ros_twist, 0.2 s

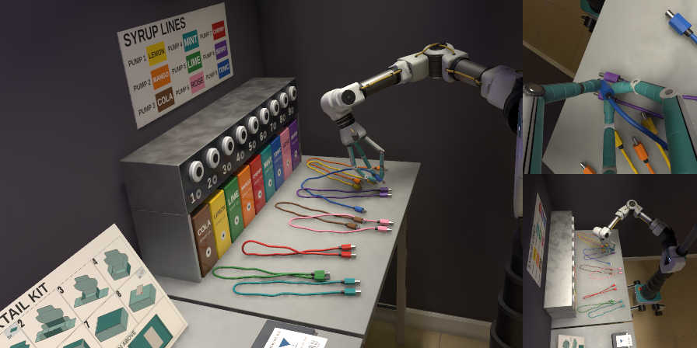R 464 -277 949, -46 5 -89, 88 -8 -46, 12, tips 0 -20 198, 8 3 198, -9 4 198. Base. Camera 143 1255 1681, 40 -82 -41, -91 -39 -10

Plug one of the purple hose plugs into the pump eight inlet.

twist: {linear: {x: -0.056, y: -0.156, z: -0.066}, angular: {x: 0.01, y: 0.01, z: 0.43}}
gripper: {position: 0.000}
thumb: {thumb_x: 0.000, thumb_y: 0.000, thumb_z: 0.000}
index: {index_x: 0.000, index_y: 0.000, index_z: 0.000}
middle: {middle_x: 0.000, middle_y: 0.000, middle_z: 0.000}
cmd_vel: {linear: {x: 0.000, y: 0.000}, angular: {z: 0.00}}
